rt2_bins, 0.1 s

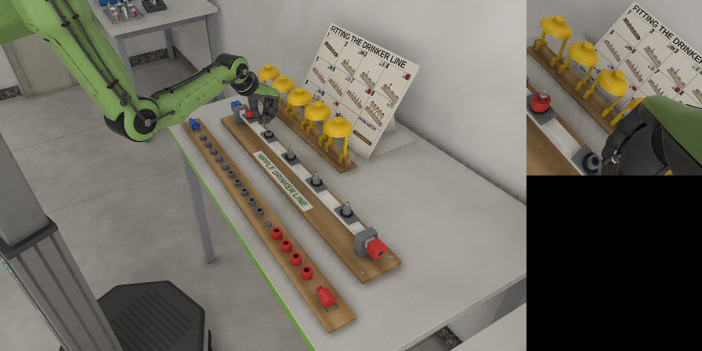R 542 -199 148, -1 0 -100, 99 -12 -1, 3, tips 16 37 124, 24 55 125, 6 55 126, -10 43 56. Base. Camera -214 -915 786, 55 54 -63, 66 -75 -7

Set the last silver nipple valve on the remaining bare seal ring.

0 132 129 124 128 128 128 255 128 128 128 128 128 128 128 128 128 128 128 128 128 128 128
